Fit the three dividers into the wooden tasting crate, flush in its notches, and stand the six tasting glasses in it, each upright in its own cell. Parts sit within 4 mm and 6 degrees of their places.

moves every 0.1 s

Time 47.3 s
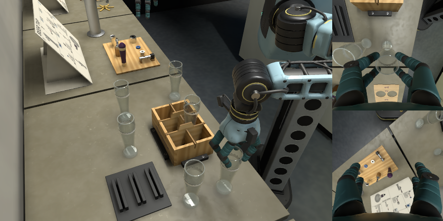C542 R481602512500600500480500402112t519434631i519566631m481566631r481434631e546562551 L542628354500600501592499538032t519523630i519475631m481476631r481522630e618569356

L502459501t500492498i500513496m500513496r500489497e501500500
L502472501t500491498i500515496m500515496r500487496e499501499
L501486500500500500500t500489497i500517495m500517495r500485495e498500499
Li500518495r500484495e498500499
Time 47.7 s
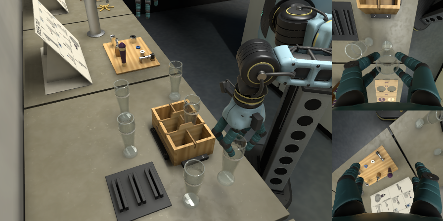C542 R481602512500600500480500402112t519434631i519566631m481566631r481434631e546562551 L542620354500600501592500538031t519523631i519476631m481477631r481522630e619570356

hold
Li500517495
L501498504
L496492515
L491484528
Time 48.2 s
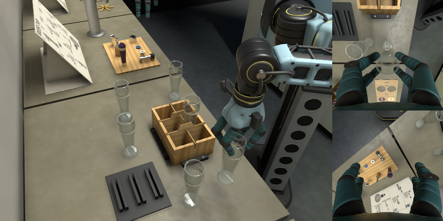C542 R481601512500600500480500402112t519434631i519566631m481566631r481434631e546562551 L542619355500600501592499538031t519523631i519476631m481477631r481522630e618569356

L485476542
L482472550
L481470555
L481469556501500500500
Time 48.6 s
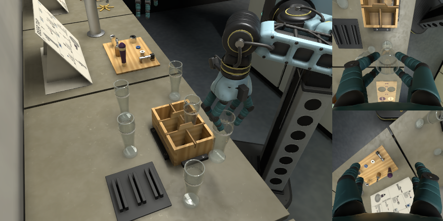C542 R481602512500600500480500402112t519434631i519566631m481566631r481434631e546562551 L536611369500600500592500538031t519523631i519476631m481477631r481522630e609568353

L481469556e445505486
L482471555
L484479549
L487491541
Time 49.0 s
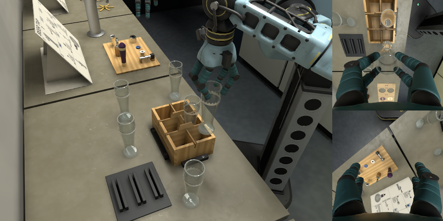C542 R481601512500600500480500402112t519434631i519566631m481566631r481434631e546562551 L529602386500600500592500538031t519523631i519476631m481477631r481522630e592570348

L492511527
L497531514
L501546505
L502553501
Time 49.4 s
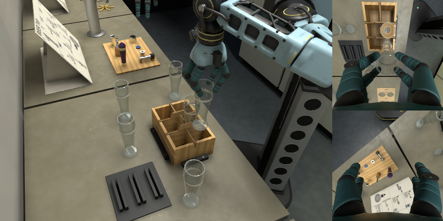C542 R481602512500600500480500402112t519434631i519566631m481566631r481434631e546562551 L527610393501600501592499538031t519523631i519476631m481477631r481522630e587570348

L502553501
L502550501
L502542501
L502534500
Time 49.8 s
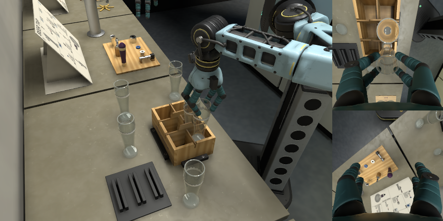C542 R481602512500600500480500402112t519434631i519566631m481566631r481434631e546562551 L526626393501600501592499538031t519523631i519476631m481477631r481522630e589568348

L502524500
L502516500
hold
hold
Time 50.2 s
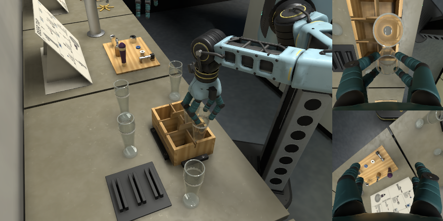C542 R481601512500600500480500402112t519434631i519566631m481566631r481434631e546562551 L527633393500600501592499538031t519523630i519476631m481477631r481522630e588568348

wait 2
Lt499492498i500513496m500513496r500488496
Lt500497499i500504499m500504499r500496499
L501500500t500501500i500499500m500499500r500501500
L501496500t500503500i500497500m500497500r500503500e500504499
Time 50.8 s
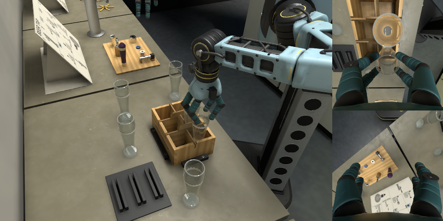C542 R481602512500600500480500402112t519434631i519566631m481566631r481434631e546562551 L527633393500600501592499538034t519524630i519474631m481476631r481523630e589568348

L501480500t500503500m500497500r500503500e502504499
L501465497t500501500i500499500m500499500r500501500e503504500
L498465481t500507500i500493500m500493500r500508500
L495477462t500508500i500492500m500491500r500509500
